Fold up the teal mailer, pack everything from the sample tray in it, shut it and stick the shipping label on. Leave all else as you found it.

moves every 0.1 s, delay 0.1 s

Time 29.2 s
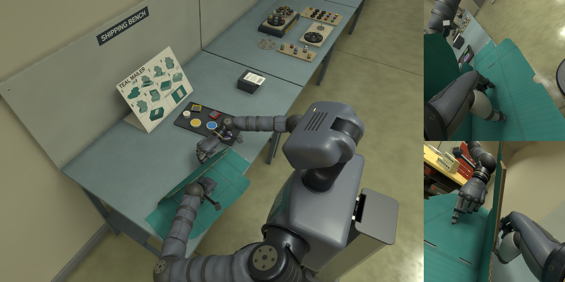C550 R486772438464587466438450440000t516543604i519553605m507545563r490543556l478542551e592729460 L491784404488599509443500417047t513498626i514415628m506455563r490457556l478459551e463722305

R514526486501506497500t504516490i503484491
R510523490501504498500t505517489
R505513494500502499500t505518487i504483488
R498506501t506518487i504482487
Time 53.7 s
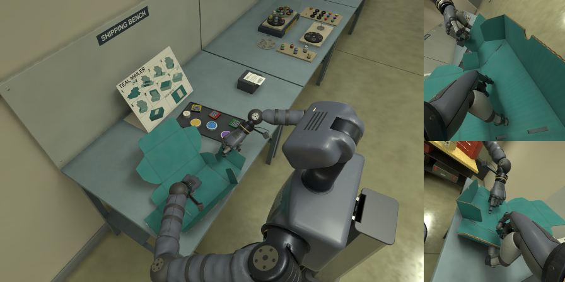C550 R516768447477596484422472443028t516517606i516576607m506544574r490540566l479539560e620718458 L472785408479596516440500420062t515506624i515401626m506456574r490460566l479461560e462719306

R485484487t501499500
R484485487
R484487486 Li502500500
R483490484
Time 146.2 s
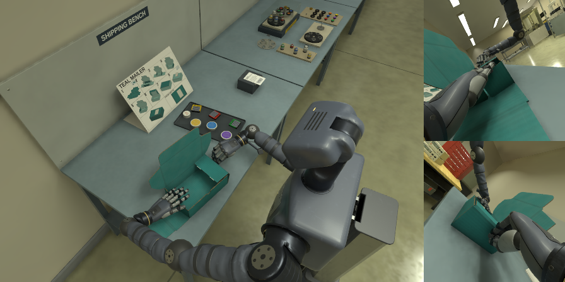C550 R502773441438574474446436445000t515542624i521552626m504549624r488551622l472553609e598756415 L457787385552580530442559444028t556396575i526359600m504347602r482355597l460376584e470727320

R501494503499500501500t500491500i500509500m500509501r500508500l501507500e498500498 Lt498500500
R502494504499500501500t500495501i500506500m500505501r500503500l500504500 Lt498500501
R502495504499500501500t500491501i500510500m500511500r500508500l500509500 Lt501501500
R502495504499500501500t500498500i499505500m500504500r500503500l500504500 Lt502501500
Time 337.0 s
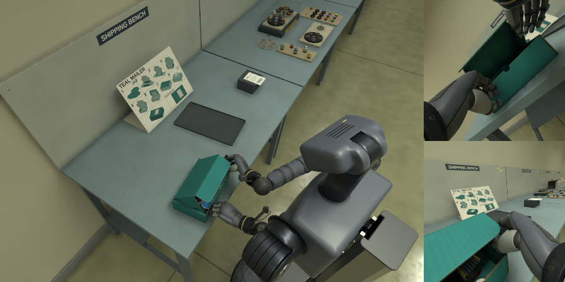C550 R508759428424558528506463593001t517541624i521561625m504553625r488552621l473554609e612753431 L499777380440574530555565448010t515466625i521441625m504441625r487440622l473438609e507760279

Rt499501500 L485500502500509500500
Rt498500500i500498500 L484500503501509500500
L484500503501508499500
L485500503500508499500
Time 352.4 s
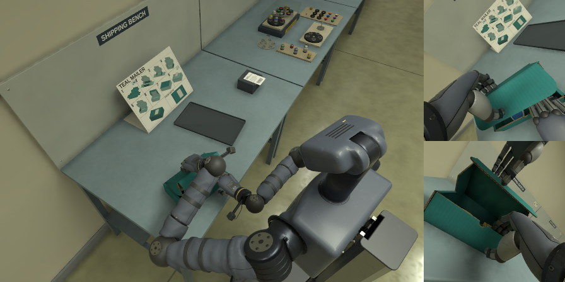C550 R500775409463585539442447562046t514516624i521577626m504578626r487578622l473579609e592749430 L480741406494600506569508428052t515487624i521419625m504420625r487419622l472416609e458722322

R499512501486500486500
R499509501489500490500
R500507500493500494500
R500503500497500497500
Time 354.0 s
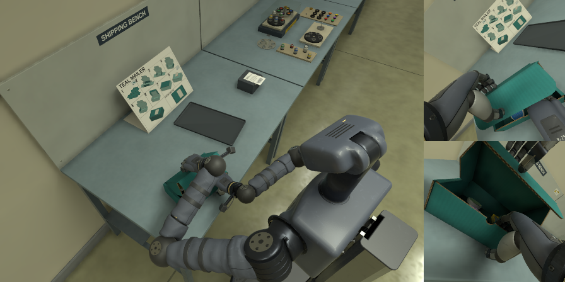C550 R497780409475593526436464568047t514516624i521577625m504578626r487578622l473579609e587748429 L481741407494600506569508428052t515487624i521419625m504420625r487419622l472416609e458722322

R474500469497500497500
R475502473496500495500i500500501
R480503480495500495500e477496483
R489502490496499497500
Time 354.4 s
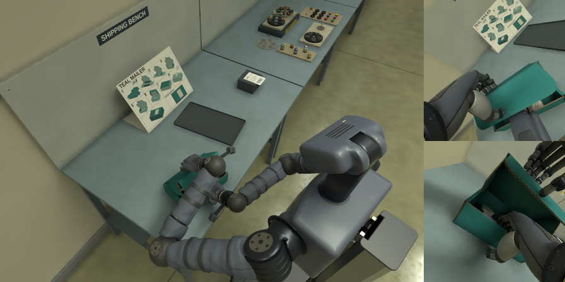C550 R486780396481596521434471570046t514516624i521577625m504577625r487578622l473579609e575749419 L480741406494600506569508428052t515487624i521419625m504420625r487419622l472416609e458722322

hold
hold
R501499500
R500500500499500499500
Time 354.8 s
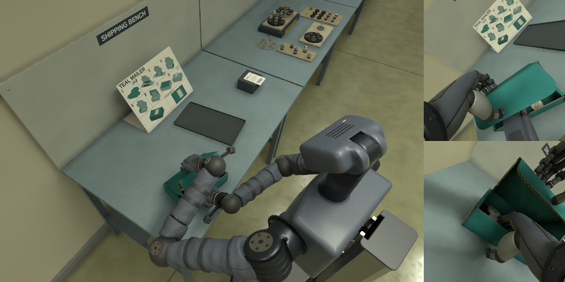C550 R485780395482597519433474570046t514516624i521577626m504577625r487578622l473579609e574748418 L481741407494600506569508428052t515487624i521419625m504420625r487419622l472416609e458722322

R499502500497500497500
R499505501494500494500
R500506502494500494500
R500505501496500496500
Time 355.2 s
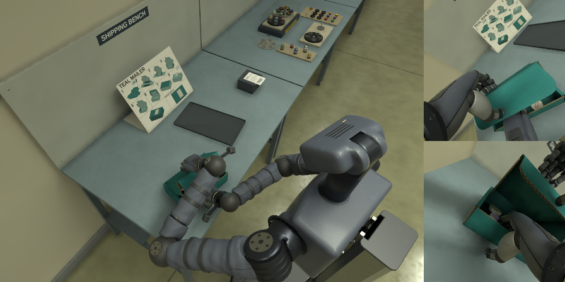C550 R485782395488598513432483571046t514516624i521577626m504577625r487578622l473579609e573748418 L480741406494600506569508428052t515487624i521419625m504420625r487419622l472416609e458722322

R501505500
hold
hold
R498505503
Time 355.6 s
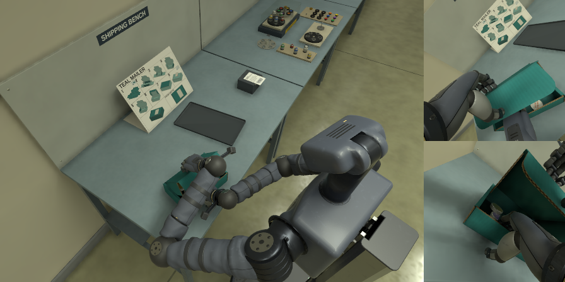C550 R485782395489599511432485571047t514516624i521578626m504578625r487578622l473579609e573748418 L481741406494600506569508428052t515487624i521419625m504420625r487419622l472416609e458722322

R495504506
R494504508i500501500m501500501
R494505508
R496505506i500504500
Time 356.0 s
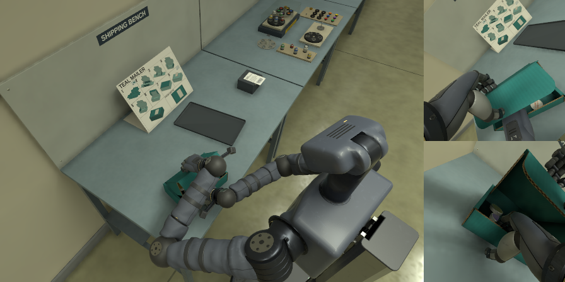C550 R483782397489599511431485571044t514516624i521575625m504576625r487578622l473579609e573747418 L481741406494600506569508428052t515487624i521419625m504420625r487419622l472416609e458722322

Ri500504500m500503501
Rm499504501
Ri500502500m499505501
Rm499505502
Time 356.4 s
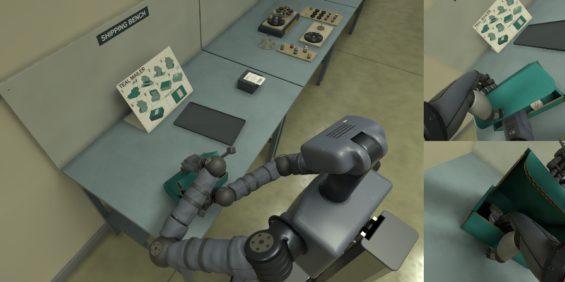C550 R482782397490599511431485571046t514516624i521578625m504575624r487578622l473579609e572747418 L481741406494600506569508428052t515487624i521419625m504420625r487419622l472416609e458722322

Rm500505502
Rm500505502
Ri500499500
Rm500505502
Ri500498500
Rm500505502 Lt500501500
Rm499505502
Ri500498501m499505503
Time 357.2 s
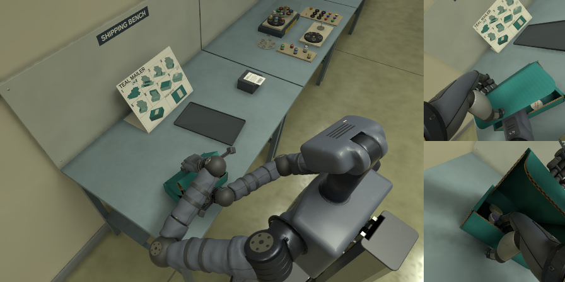C550 R482782398490599511431485571047t514516624i521578625m504578625r487578622l473579609e572747418 L481741406494600506569508428052t515487624i521419625m504420625r487419622l472416609e458722322

hold
hold
R501502501500500500500m500504502
R502498500503501502500
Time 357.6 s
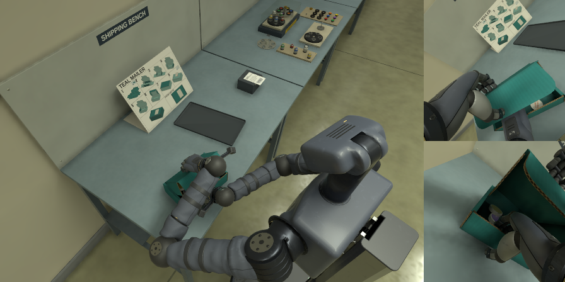C550 R482781397489599511431484571047t514516624i521576626m503579626r487578622l473579609e572747418 L481741406494600506569508428053t515487624i521419625m504420625r487419622l472416609e458722322

R509495501506501506500i500501499m501502501
R518494503509500509500m501498499 Lt500499500
R528496511508500508500m500496498e524503519
R533498521504500504500
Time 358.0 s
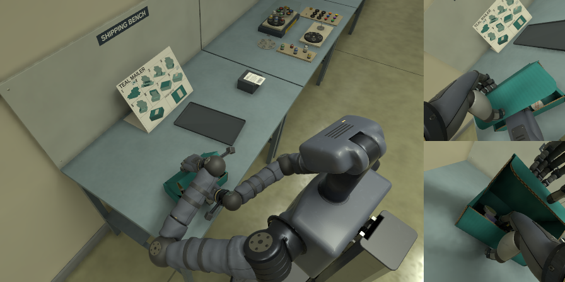C550 R489779400479595522434469569047t514516624i521577625m504579626r487578622l473579609e579749423 L480741406494600506569508428053t515488624i521419625m504420625r487419622l472416609e458722322

R530500525m500498499
R524502522498500498500
R515503514496500496500
R505505505496500495500
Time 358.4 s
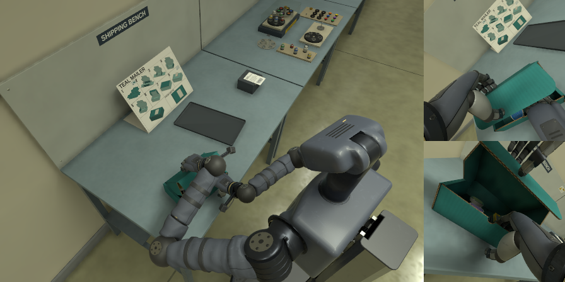C550 R500780409480596520434472569047t514516624i521577625m504578625r487578622l473579609e591749430 L481741407494600506569508428053t515487624i521419625m504420625r487419622l472416609e458722322

R500506501496500496500
R499506500497500497500
Re499498502
R501505500
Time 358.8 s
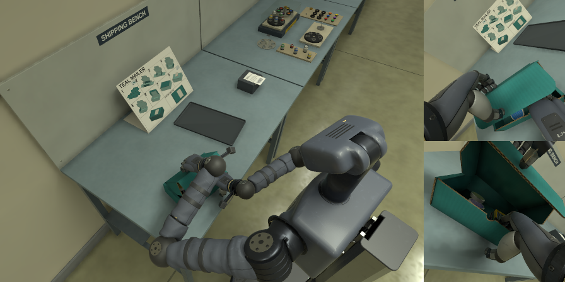C550 R500781409484597517433477570047t514516624i521577625m504578625r487578622l473579609e590748431 L481740406494600506569508428052t515487624i521419625m504420625r487419622l472416609e458722322

hold
Rm500499501
R500505500
R499505501
R497506503
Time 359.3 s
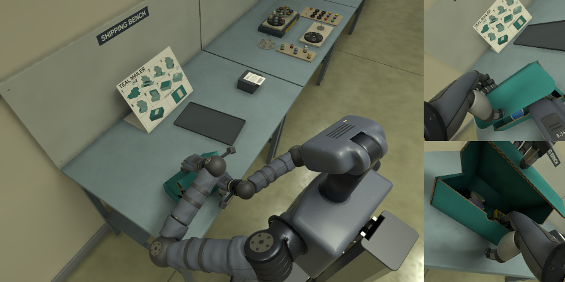C550 R500781409484597517433476570046t514516624i521577625m504577625r487578622l473579609e590748431 L481741406494600506569508428053t515487624i521419625m504419625r487419622l472416609e458722322

R495506504
R495506505m500502502
R495506506i500500501m500504503
R495506506m500506503
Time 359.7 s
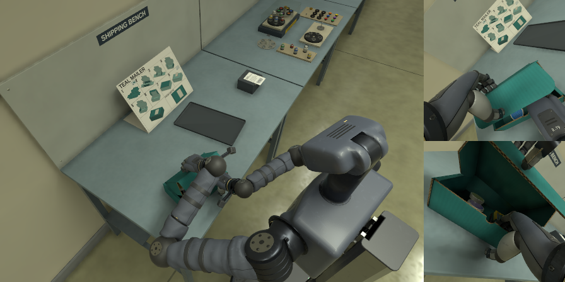C550 R498781411484597517433476570044t514516624i521577625m504572623r487578622l473579609e589747431 L481740406494600506569509428053t515487624i521419625m504419625r487419622l472416609e458722322

R496506505499501499500m500508504
Rm500508504 L499501501
Rm500508503
Ri500500499m500508503
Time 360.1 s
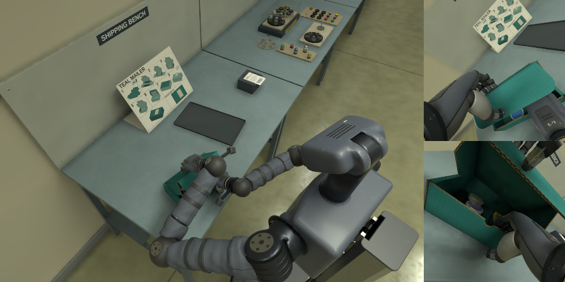C550 R497781412484597517434476571046t514516624i521577626m504576625r487578622l473579609e589747431 L481741406494600506569509428053t515487624i521419625m504419625r487419622l472416609e458722322

hold
hold
R500503501501500500500
R501499500502500502500m499507503
R499496492504500504500
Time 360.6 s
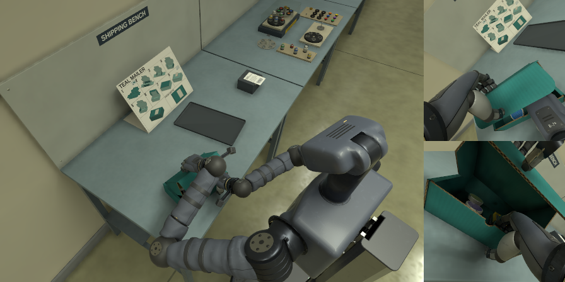C550 R497781412482597519434474570049t514516624i521577625m504582628r487578622l473579609e589748431 L481741406494600506569508428053t515487624i521419625m504419625r487419622l472416609e458722322

R495494481506500506500m500498499
R487497471m501495497e480503483
R478500467499500499500
R474501470497500496500m500497499
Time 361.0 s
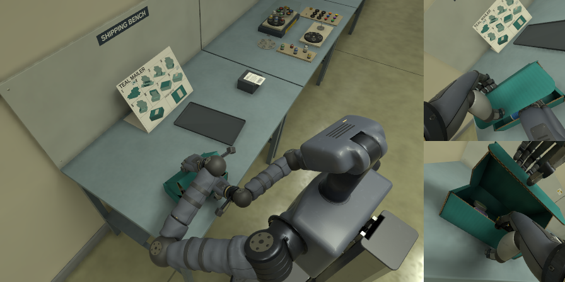C550 R491779401478595523435468569047t514516624i521577625m504578625r487578622l473579609e581749424 L481741406494600506569508428053t515487624i521419625m504419625r487419622l472416609e458722322

R478503475496499496500
R487503485496500497500
hold
R500500500
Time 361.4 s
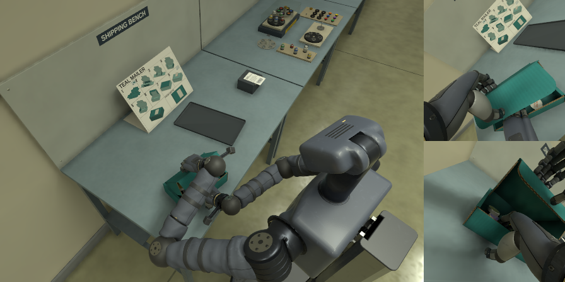C550 R485780394483597519434474571046t514516624i521577625m504577625r487578622l473579609e574749417 L480741406494600506569508428053t515487624i521419625m504419625r487419622l472416609e458722322

hold
Rt501501500i500499500m500498500r500498500l500499500
R505499503504500498500t501505500i500498500r500497500l500498500
R512499508508500494500t500501500i500500501m500499500r500499500l499500500
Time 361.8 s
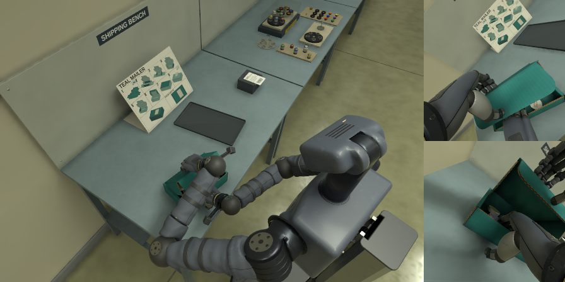C550 R486780394484596521433474570044t515517624i521576625m504576625r487577622l473579609e574749417 L480741406494600506569508428053t515487624i521419625m504419625r487419622l472416609e458722322

R516500511510500491500t500507500i500497500m500498500r500499500l500499500e498494508
R518501512511500489500t500499500i500499500m500499500
R513503509507500489500t500499500i500499500l500499500
R506505504500501489500t500498500
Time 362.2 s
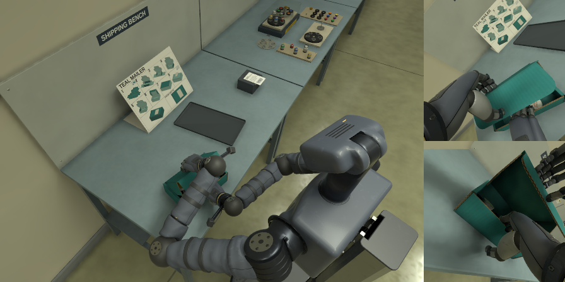C550 R493781399498594534429475566041t515519624i521575625m504574625r487576622l473578609e573747419 L481741407494600506569508428053t515487624i521419625m504419625r487419622l472416609e458722322

R501506502494503489500
R499506501492504490500e492496498
R499505500493503493500e492493502
R499502500496501496500e494493504
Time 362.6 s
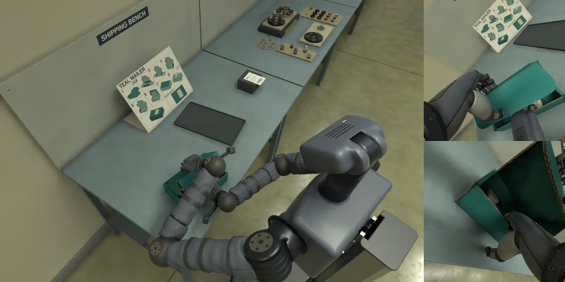C550 R494783399513596524430492571041t515519624i521575626m504574625r487576622l472578609e570745419 L480741406494600506569508428053t515487624i521419625m504419625r487419622l472416609e458722322

R497500498e493493503
R495500495e491493500
R492499493e490493497
R491500492e489493496
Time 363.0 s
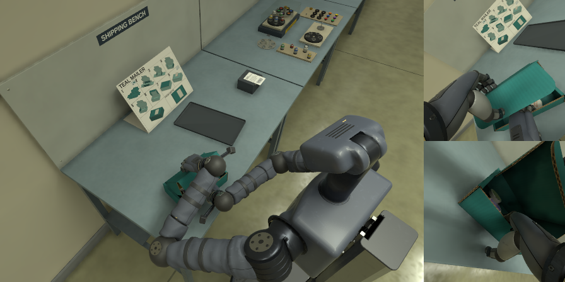C550 R492783398514596523430493571041t515519624i521575626m504574625r487576622l472578609e566742419 L480741407494600506569508428053t515487624i521419625m504419625r487419622l472416609e458722322

R492500493e491495496
R492500496e493497495
R493500498e494496497
R495500501e495494501
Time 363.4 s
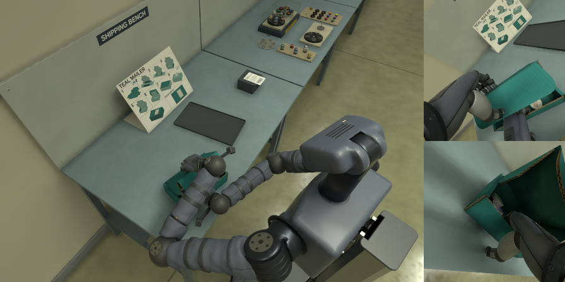C550 R488783396514596523430493571041t515519624i521575626m504574625r487576622l472578609e563740417 L480741407494600506569508428053t515487624i521419625m504419625r487419622l472416609e458722322

R497500502e497495502
Re498498501
hold
hold
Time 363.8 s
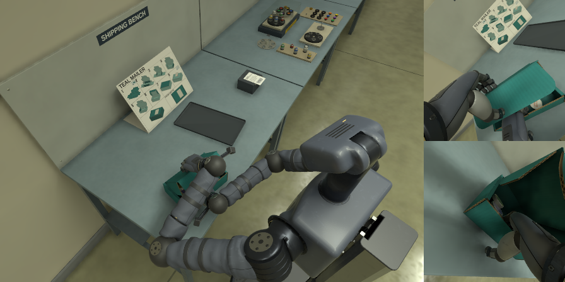C550 R487783396514596523430493571041t515519624i521575626m504574625r487576622l472578609e562739418 L480741406494600506569508428053t515487624i521419625m504419625r487419622l472416609e458722322

R507500503496500504500
R515500507492500508500
R518500511491500509500
R515499511493500507500
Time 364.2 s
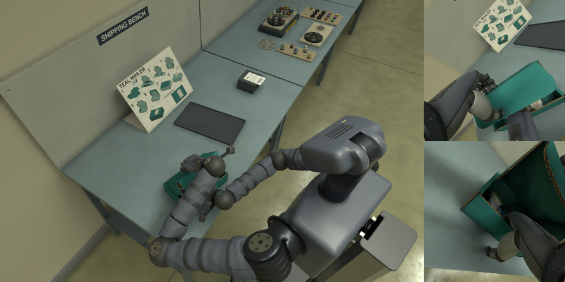C550 R492783398505599514431493572041t515519624i521575626m504574625r487576622l472578609e571742424 L480741406494600506569508428053t515487624i521419625m504419625r487419622l472416609e458722322

R511500509
R507500508499500501500
R503501506500500501500
R501500504502500502500
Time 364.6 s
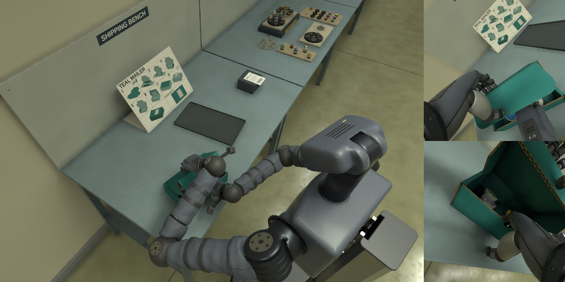C550 R495783402501599511431493572041t515519624i521575626m504574625r487576622l472578609e576743428 L480741406494600506569508428053t515487624i521419625m504419625r487419622l472416609e458722322

R501497500505500506500
R501494497507499510500t500499500i500501500m500502500r500501500l500501500e502499503
R501493497509499512500
R501492499510499515500t500498500i500502500m500502500r500502500l500502500
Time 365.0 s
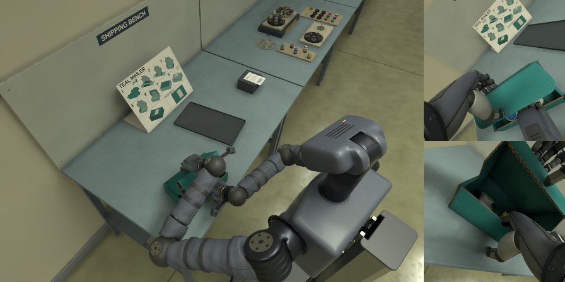C550 R495781402488597521432476570043t515518624i521576626m504576625r487576622l472578609e578743429 L480741406494600506569508428053t515487624i521419625m504419625r487419622l472416609e458722322

R501490501511499517500
R501488502512499518500m500501500
R501485502513500517500
R503483501514500515500
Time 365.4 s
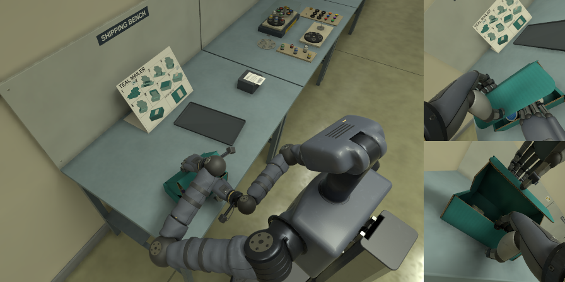C550 R495775403464585538442447562045t515517624i521577626m504577625r487578622l472580609e581744430 L481741407494600506569508428053t515487624i521419625m504419625r487419622l472416609e458722322

R509483496511500510500
R518487492507500506500e511509496
R529491493504500504500e526517494
R538493499503500503500t500502500i500497500m500497500r500497500l500497500e539519497
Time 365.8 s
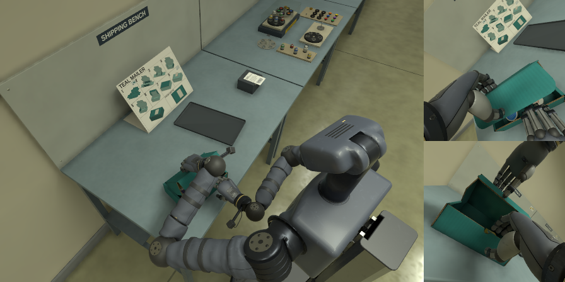C550 R502769401454575548448434554045t515517624i521577626m504577625r487578622l472580609e586748429 L480741406494600506569508428053t515487624i521419625m504419625r487419622l472416609e458722322

R542494513504498501500t501507499i500496499m500498499e551512509
R543493526506495498500t500503500i500496500m500497500r500497500e555496525
R542492536507493497500t500505500i500497500m500498500r500496500l500497500e554479537
R540492541506493497500t501515497i500491499m500495499r500494500l500494500e553467540
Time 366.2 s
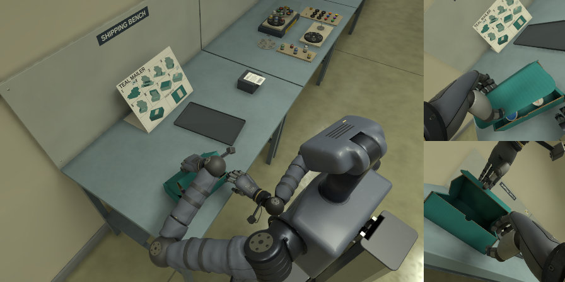C550 R521765410452571551444430545037t515521624i521572625m504574625r487574622l473576609e609747438 L480741407494600506569508428053t515487624i521419625m504419625r487419622l472416609e458722322

R537492542505494496500t500503500i500496500m500495500l500495500e553461536
R532491541504494496500t499501501i500496501r500495500l500495500e551457529
R524492535504495497500t499497502i500499501m500497501e543461520
R517494526503497497500t500503500i500497499m500499500e531471511
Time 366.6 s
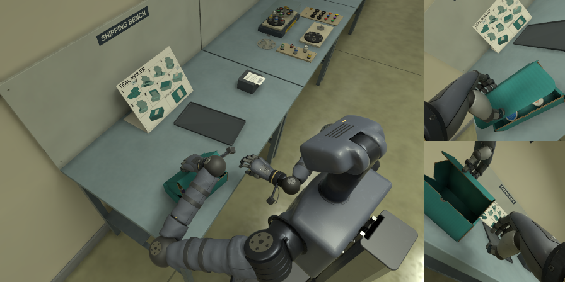C550 R535761428451571551437431535026t515527624i521567626m504569625r487567622l473570609e631729451 L481741407494600506569508428053t515487624i521419625m504419625r487419622l472416609e458722322

R509497514t501515496i500492497m500495499e517484505
Rt500499500i500501500m500498500
Rt500495501
hold
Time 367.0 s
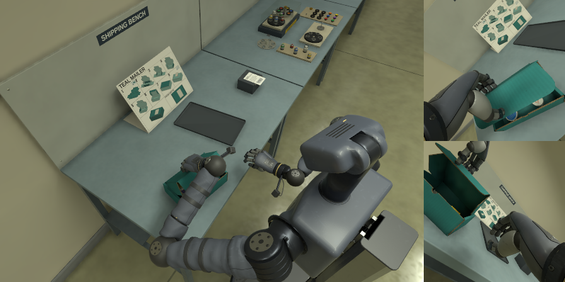C550 R537761431452571551435432533021t515530624i521565625m504566625r487567622l473569609e635725452 L481741407494600506569508428053t515487624i521419625m504419625r487419622l472416609e459722322

R500500500
hold
L500501500502500501500t500501500i500499500m500499500r500499500l500499500
L501502499505500504500t500502500
L501503498506500506500t500503500i500498500m500498500r500498500l500498500
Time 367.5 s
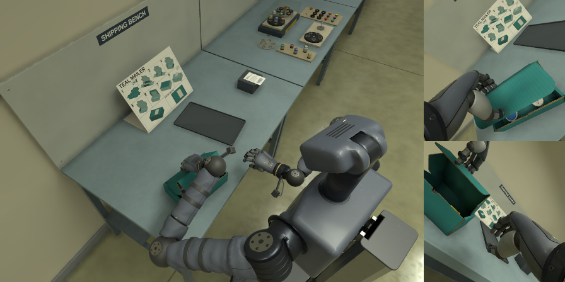C550 R537761431452571552435432533024t515527624i521566625m504566625r487567622l473569609e635725452 L481741407493599508568511428054t515488624i521419625m504419625r487418622l472416609e459723321

L502504498506500506500t500503500m500498500
L502504498507500507500t500503500
L503506497508500508500
L503507496508500508500
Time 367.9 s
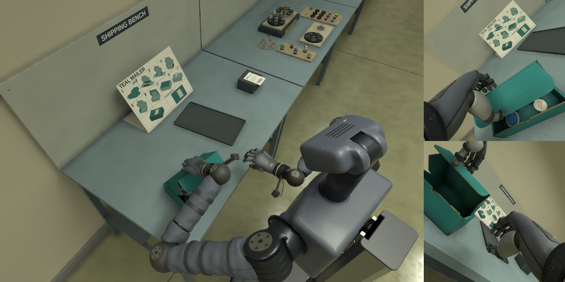C550 R537761431452571552435432533024t515527624i521566625m504566625r487567622l473569609e635725452 L481742406482597518567525430058t515490624i521417625m504417625r487417622l472414609e459725317

L504507495508500508500
L503508497507500507500
L500510500505500504500
L497510503503500503500t500499500
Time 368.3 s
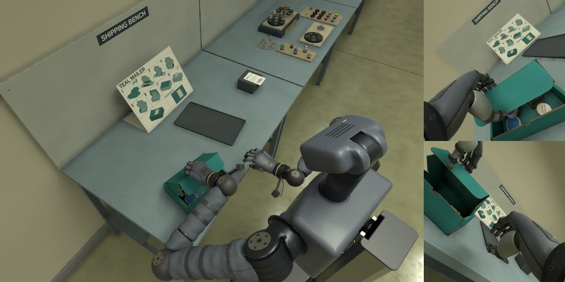C550 R537761431452571552435432533024t515527624i521566625m504566625r487567622l473569609e635725452 L482745405472592529563540433059t515491624i521417625m504417625r487417622l472414609e461729312

L496509504502500502500
L496513503503500502500
L499523501503500503500e504507492
L501525499t500495500i500502500m500501500r500506500l500506500e504507494
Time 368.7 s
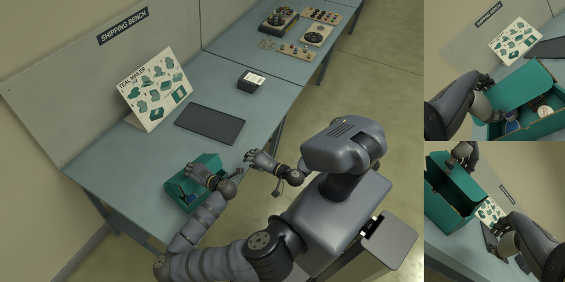C550 R537761431452571552435432533024t515527624i521566625m504566625r487567622l473569609e635725452 L481750406469589533562545435058t515490624i521417625m504417625r487417622l472414609e462731310

L500518500500500500500t501492500i500504500m500502500
L499510501499500498500
Lt500492500i500504500m500503500r500501500l500502500
L498503501t500492500i500504500m500503500r500501500
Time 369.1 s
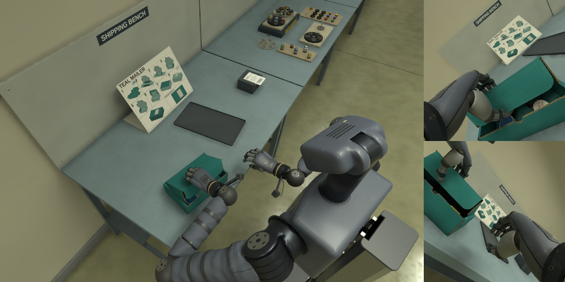C550 R537760431452571552435432533024t515527624i521566625m504566625r487567622l473569609e635725452 L481756406469589533562545435055t515488624i521419625m504418625r487421622l472420609e463732309

Ll500502500
Lt500493499
hold
L499503500t500496500i500502500m500501500
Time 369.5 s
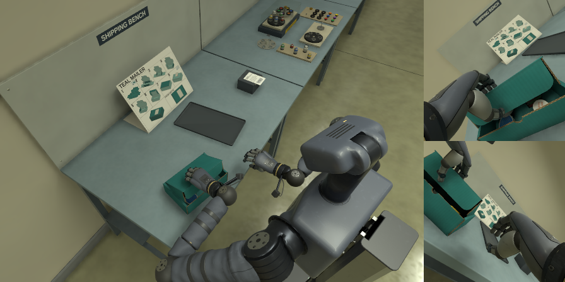C550 R537760431452571552435432533024t515527624i521566625m504566625r487567622l473569609e635725452 L481757406469589533562545435052t515487624i521420625m504419625r487421622l472422609e463732309

L500505499500500500500t500499500i500501500
L501508498t500500501
L502509498499500499500t500499500
L502509498497500498500t500490499i500504500m500502500l500501500
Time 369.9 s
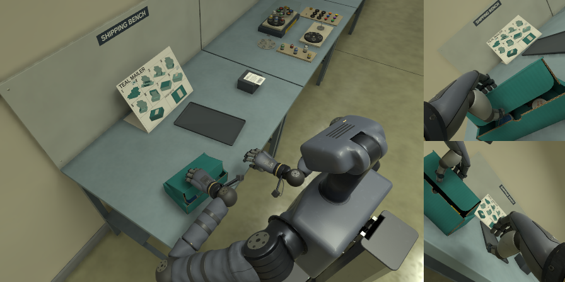C550 R537761431452571552435432533024t515527624i521566625m504566625r487567622l473569609e635725452 L481758406469589533561546435055t515490625i521420625m504419625r487421622l472422609e464733308

L503508497496500497500m500501500
L503506497496500496500m500502500r500502500
L503503497495500494500t501494500m500503500
L504500498493500493500t500497500i500503500r500501500
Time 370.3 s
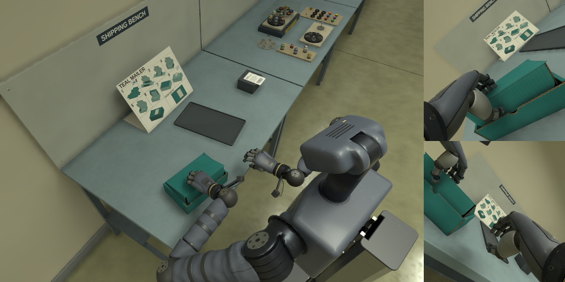C550 R537761431452571552435432533024t515527624i521566625m504566625r487567622l473569609e635725452 L483761404473592529563539433050t515484624i521420626m504418626r487422622l473423609e464733308

L504499498492500493500t500499500i500501500m500501500r500499500
L505500498492500492500t500503500i500499500m500500499
L505502497491500491500t500505500i500497500m500498500r500497500l500498500e496494508
L505503495490500490500t500502500i500501500m500502500r500499500l500499500
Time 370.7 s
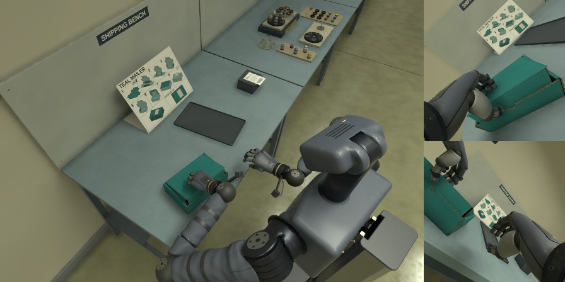C550 R537761431452571552435432533024t515527624i521566625m504566625r487567622l473569609e635725452 L485761403484597518567524430051t515484624i521419626m503416625r487422622l473423609e463732311

L505505494490500490500t500502500i500499500m500501500r500498500l500498500
L505507495491500492500t500504500i500497500m500499500r500496500l500496500
L505508495493500494500
L504508496496500496500i500498500
